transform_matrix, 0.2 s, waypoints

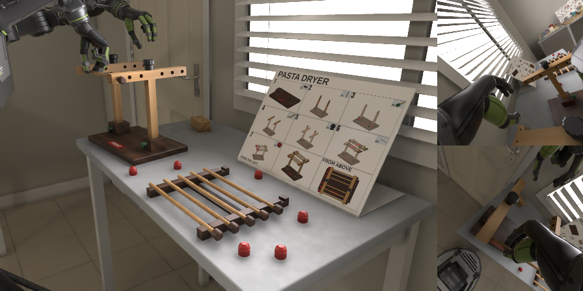R 314 134 260, -23 -13 -96, 91 31 -26, 6, tips 14 37 126, 21 58 125, 3 58 125, -10 40 66, -22 39 60. L 501 222 336, 24 -35 -91, -52 75 -42, 46, tips 15 -16 124, 23 -77 125, 6 -77 125, -10 -40 66, -21 -39 59. Base. Camera 257 -1054 401, 35 88 -33, 93 -37 0
right matrix: -0.329 0.915 -0.235 0.314 0.943 0.306 -0.128 0.134 -0.045 -0.264 -0.964 0.260; gripper: 0.006; thumb: 0.014 0.037 0.126; index: 0.021 0.058 0.125; middle: 0.003 0.058 0.125; ring: -0.010 0.040 0.066; little: -0.022 0.039 0.060
left matrix: -0.823 -0.515 0.238 0.501 -0.568 0.747 -0.346 0.222 0.001 -0.420 -0.908 0.336; gripper: 0.046; thumb: 0.015 -0.016 0.124; index: 0.023 -0.077 0.125; middle: 0.006 -0.077 0.125; ring: -0.010 -0.040 0.066; little: -0.021 -0.039 0.059
base: 0.000 0.000 0.000

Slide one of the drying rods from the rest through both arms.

right matrix: -0.336 0.914 -0.227 0.306 0.940 0.311 -0.138 0.153 -0.056 -0.260 -0.964 0.260; gripper: 0.000; thumb: 0.014 0.043 0.124; index: 0.021 0.057 0.125; middle: 0.004 0.055 0.124; ring: -0.010 0.041 0.065; little: -0.021 0.039 0.060
left matrix: -0.830 -0.507 0.233 0.501 -0.557 0.758 -0.339 0.222 -0.005 -0.411 -0.912 0.337; thumb: 0.015 -0.017 0.124; index: 0.023 -0.078 0.125; little: -0.021 -0.040 0.058
base: 0.000 0.000 -0.001
